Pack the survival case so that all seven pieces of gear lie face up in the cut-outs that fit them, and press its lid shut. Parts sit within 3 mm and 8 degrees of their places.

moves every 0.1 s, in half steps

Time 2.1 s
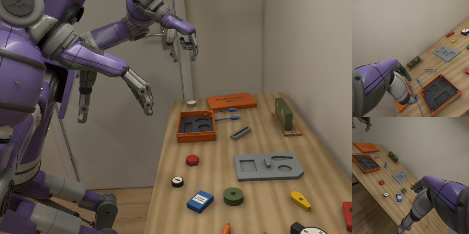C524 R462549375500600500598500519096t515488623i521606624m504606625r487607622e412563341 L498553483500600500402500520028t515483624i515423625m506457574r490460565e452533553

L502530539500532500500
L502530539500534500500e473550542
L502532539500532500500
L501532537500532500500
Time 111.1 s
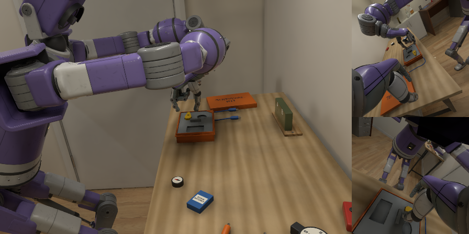C524 R495592472501600500403501525029t515516624i515577625m507544574r490540566e484539407 L510589535500600500496500600022t516479625i515428626m507457574r490460566e441551568

R493496452501536502500e483492419
R493498452501536502500
R494500454500536500500
R495502451500538500500
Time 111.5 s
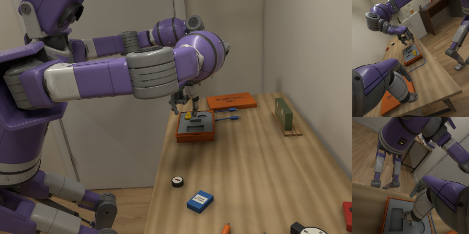C524 R493591461500600500414501551029t515516624i515577625m507544574r490540566e480538390 L510589535500600500496500600022t516479625i515428626m507457574r490460566e441551568

R495502449501536502500
R494502447501536502500
R495502449500536500500e462496432
R493500450500536500500
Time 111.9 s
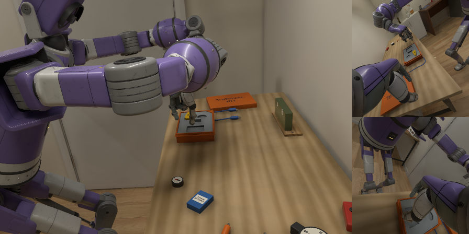C524 R492592450500600500431500573029t515516624i515577625m507544574r490540566e472538374 L510589535500600500496500600022t516479625i515428626m507457574r490460566e441551568

R491500450500536500500
R493500450500536500500
R493502452500536500500
R493504452500536500500
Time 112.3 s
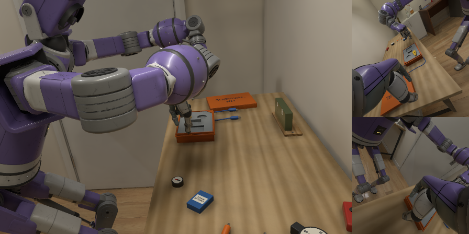C524 R490592440500600500454500589029t515516624i515577625m507544574r490540566e461539361 L510589535500600500496500600022t516479625i515428626m507457574r490460566e441551568

R495504451500536500500e447500452
R493502452500534500500
R493500452500536500500
R493502450501536502500
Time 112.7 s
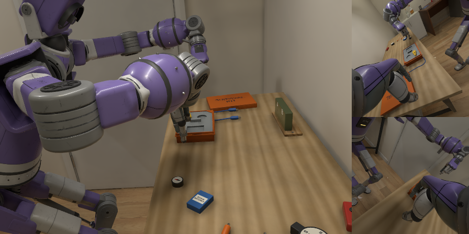C524 R489592429500600500480500598029t515516624i515577625m507544574r490540566e449540351 L510589535500600500496500600022t516479625i515428626m507457574r490460566e441551568

R493502450500536500500
R493502450500536500500
R493502452500536500500
R495502451500536500500
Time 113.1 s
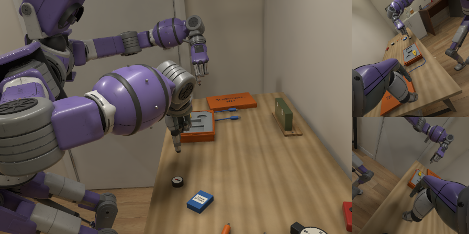C524 R487593418500600500507500600029t515516624i515577625m507544574r490540566e435543344 L509589535500600500496500600022t516479625i515428626m507457574r490460566e441551568

R493502452500536500500
R493504452500536500500
R494508454498534501500
R496514459498530501500
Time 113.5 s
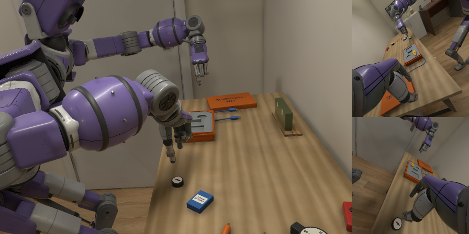C524 R486594408500600500533500594029t515516624i515577625m507544574r490540566e422546340 L509589535500600500496500600022t516479625i515428626m507457574r490460566e441551568

R497522463500524500500
R497530470500518500500
R497534476500514500500
R497534484e484510501
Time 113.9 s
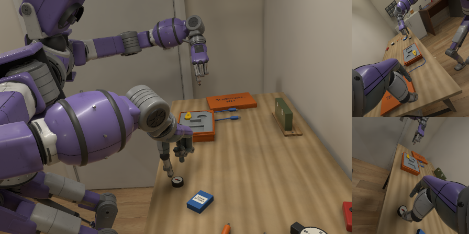C524 R485599402500600500546500589029t515516624i515577625m507544574r490540566e414547339 L509589535500600500496500600022t516479625i515428626m507457574r490460566e441551568

R499530490500502500500
R501526496
R499524498
R500518500
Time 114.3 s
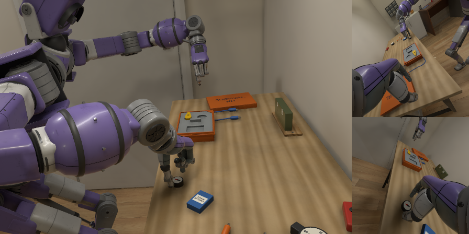C524 R485606400500600500548500588029t515516624i515577625m507544574r490540566e414548339 L510589535500600500496500600022t516479625i515428626m507457574r490460566e441551568

R500514500
R500508500
R500504500
hold
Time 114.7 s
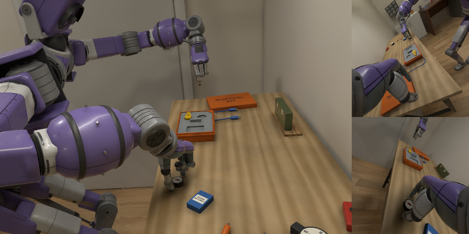C524 R485608400500600500548500588029t515516624i515577625m507544574r490540566e414548339 L510589535500600500496500600022t516479625i515428626m507457574r490460566e441551568

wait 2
Rt500507500i500495500
hold
Ri500495500
Rt500505500i500495500
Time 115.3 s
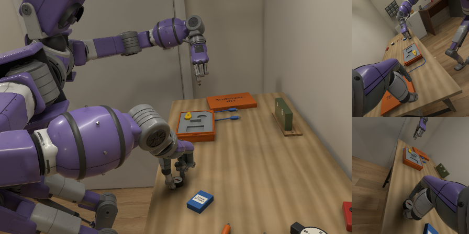C524 R485608400500600500548500588021t515522624i515573625m507544574r490540566e414548339 L510589535500600500496500600022t516479625i515428626m507457574r490460566e441551568

Rt500504500i500495500
Rt500504500i500495500
Rt500504500i500495500
Rt500502500i500499500
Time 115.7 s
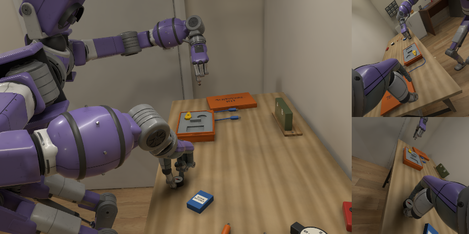C524 R485608400500600500548500588015t515526625i515568626m507544574r490540566e414548339 L510589535500600500496500600022t516479625i515428626m507457574r490460566e441551568

Rt500504499i500496499
Rt500508498i501491498m500500498r500500498
Rt501512497i502488497m500500497r500500497
Rt501511497m500500497
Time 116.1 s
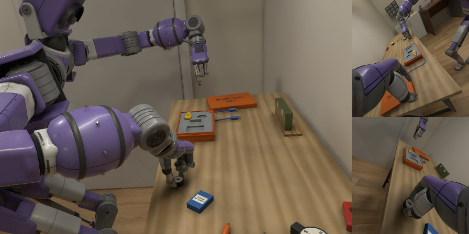C524 R485608400500600500548500588014t515527624i515567625m507544572r490540564e414548339 L510589535500600500496500600022t516479625i515428626m507457574r490460566e441551568

Rt501512497i502488497m500500497r500500497
Ri501488497m500500497r500500497
Rm500500497
R502496499m500500497r500500497
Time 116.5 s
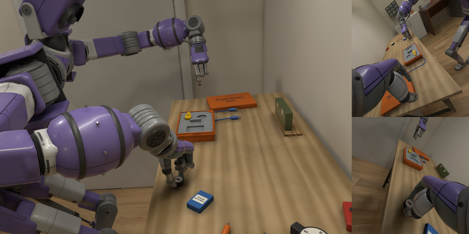C524 R485608400500600500548500588013t515527624i515567625m507544569r490540561e414548339 L510589535500600500496500600022t516479625i515428626m507457574r490460566e441551568

R502492499
R500488500m500500497r500501497
R498480501
R499472504m500500497r500501498
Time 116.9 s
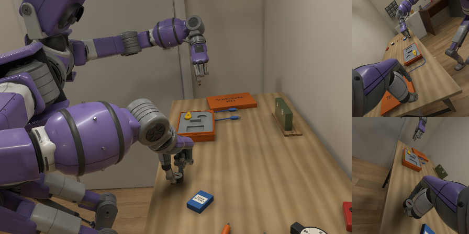C524 R485604400500600500548500588013t515527624i515567625m507544565r490541557e414548339 L510589535500600500496500600022t516479625i515428626m507457574r490460566e441551568

R503466510
R505462517500502500500
R507460529500504500500m500501499r500501499
R511464543500506500500
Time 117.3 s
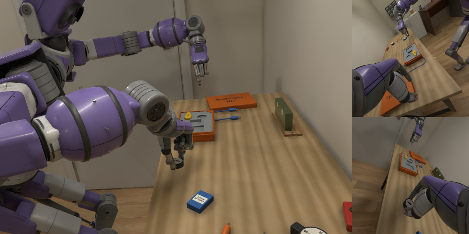C524 R486596405500600500550500587014t515527624i515567625m507544563r490542556e416547339 L509589535500600500496500600022t516479625i515428626m507457574r490460566e441551568

R516470558500508500500
R518480572500510500500
R521490581500512500500
R523494587500512500500
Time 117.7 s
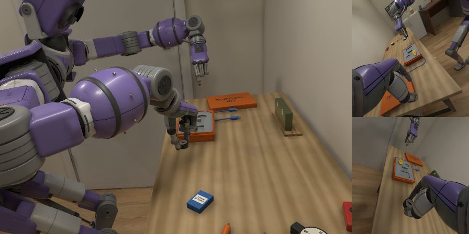C524 R491592420500600499556500583014t515527624i515567625m507545563r490543556e429544342 L509589535500600500496500600022t516479625i515428626m507457574r490460566e441551568

R526496588500514500500e589476535 Le502500499
R525496593502514499500
R523496593502514499500
R523498593502512499500
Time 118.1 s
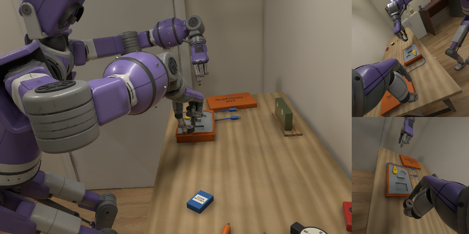C524 R496591441499600500564501576014t515527624i515567625m507545563r490543556e449539351 L510589535500600500496500600022t516479625i515428626m507457574r490460566e441551568

R525498593499512498500
R523498593500514500500
R523496593502514499500e572482582
R524498589501514497500
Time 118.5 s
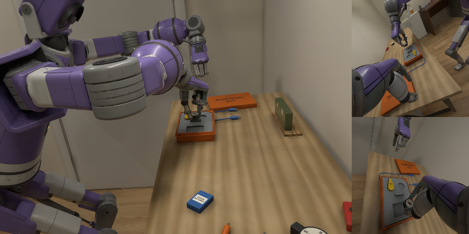C524 R501591458499600500571501571014t515527624i515567625m507545563r490543556e467536368 L510589535500600500496500600022t516479625i515428626m507457574r490460566e441551568

R523500587501514497500
R520504578500512500500
R517508560500508500500e531496559
R512514544
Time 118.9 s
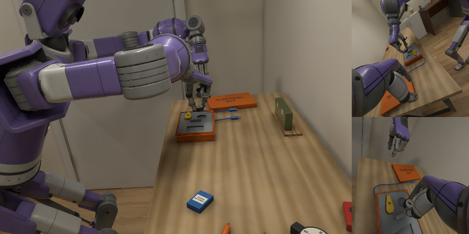C524 R505592476499600500577501564014t515527624i515567625m507545563r490543556e477534384 L510589535500600500496500600022t516479625i515428626m507457574r490460566e441551568

R509518529501502497500
R506520519501502497500
R503522510500502500500
R501518504
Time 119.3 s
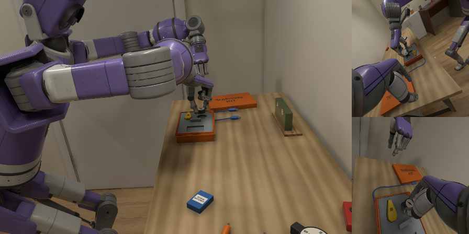C524 R507597480500600500578500563014t515527624i515567625m507545563r490543556e479537389 L510589535500600500496500600022t516479625i515428626m507457574r490460566e441551568

R502514499
R501510497
hold
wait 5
R502502499
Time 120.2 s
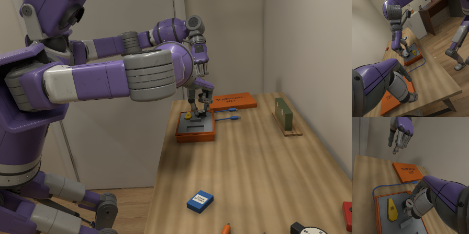C524 R507598479500600500578500563014t515527624i515567625m507545563r490543556e479538389 L510589535500600500496500600022t516479625i515428626m507457574r490460566e441552568

R500506500
R500508500
R500508500
R501506502
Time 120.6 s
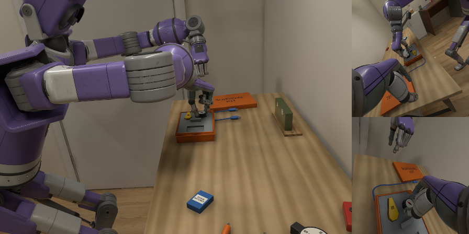C524 R507600479500600500578500563014t515527624i515567625m507545563r490543556e479539389 L510589535500600500496500600022t516479625i515428626m507457574r490460566e441552568

R500504500
R500502500
R500502500
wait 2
Rt500506499i501494499
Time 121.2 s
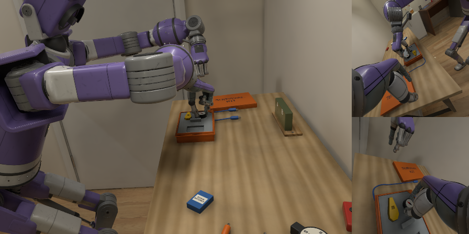C524 R507600479500600500578500563014t515527624i515567625m507545563r490543556e480539389 L509589535500600500496500600022t516479625i515428626m507457574r490460566e441552568

Rt500501500i500500501
Rt500499500i500501500
Rt500499500i500502500
Rt500498499i500502499
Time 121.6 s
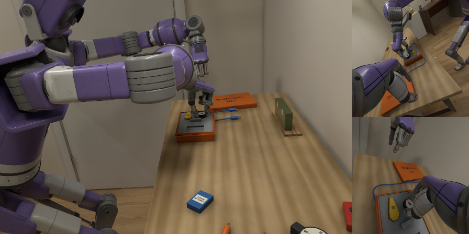C524 R507600479500600500578500563016t515525625i515568626m507545563r490543556e480539389 L509589535500600500496500600022t516479625i515428626m507457574r490460566e441552568

Rt500498500i500503500
Rt500496500i500505500
Rt500497500i500505500
hold
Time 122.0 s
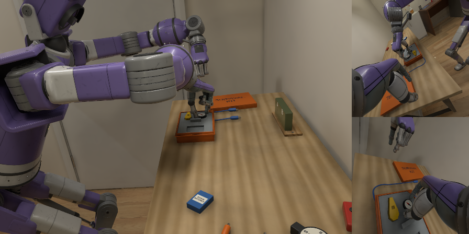C524 R507600479500600500578500563022t515522624i515572625m507545563r490543556e480539389 L509589535500600500496500600022t516479625i515428626m507457574r490460566e441552568

Ri500503500
hold
Ri500501500
hold
Ri500499500
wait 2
R500498500
R500492500i500499500
R500484500i500499500m500499502r500499502
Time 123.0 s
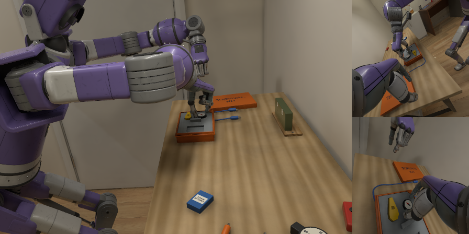C524 R507600480500600500578500563023t515521624i515573625m507545563r490543556e480539389 L510589535500600500496500600022t516479625i515428626m507457574r490460566e441552568

R500480500i500499500m500499506r500499505
R500478500r500499505
R500482500m500500506r500499506
R500490500m499500506r500499505
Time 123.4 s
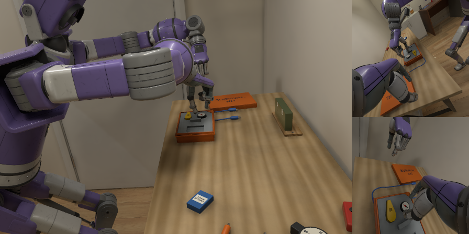C524 R507595480500600500578500563022t515521624i515572625m507544569r490541561e479537389 L510589535500600500496500600022t516479625i515428626m507457574r490460566e441552568

R500496500r500499505e499490503
Rm500500502
Rm500500502
hold
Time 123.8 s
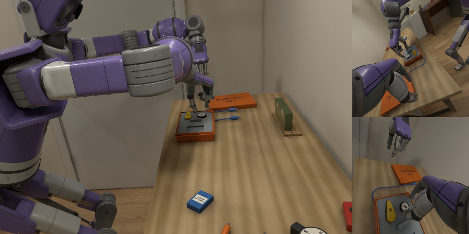C524 R507595480500600500578500563022t515521624i515573625m506543573r490540566e479536389 L509589535500600500496500600022t516479625i515428626m507457574r490460566e441550567

hold
R499498498t500493500i500506500
R498496494t500488500i500512500
R500492485t500486500i500514500
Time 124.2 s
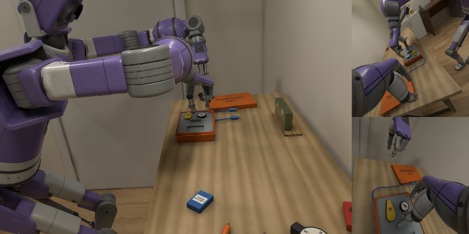C524 R507594479500600500578500563033t515514624i515581625m506543574r490540566e479536389 L510589535500600500496500600022t516479625i515428626m507457574r490460566e441550567

R498488473500498500500
R496486455
R493486437500496500500i500501500
R493490423500496500500
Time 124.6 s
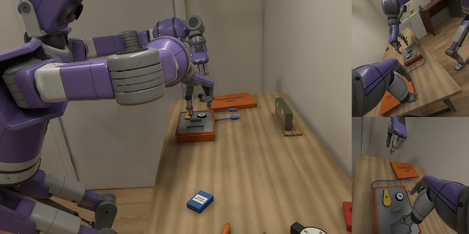C524 R506592468500600500576500565044t515507624i515587625m506543574r490540566e474535379 L510589535500600500496500600022t516479625i515428626m507457574r490460566e441550567

R495496416500496500500e451498423 Le502500499
R497498409500496500500
R495500405501496502500
R492502408501496502500
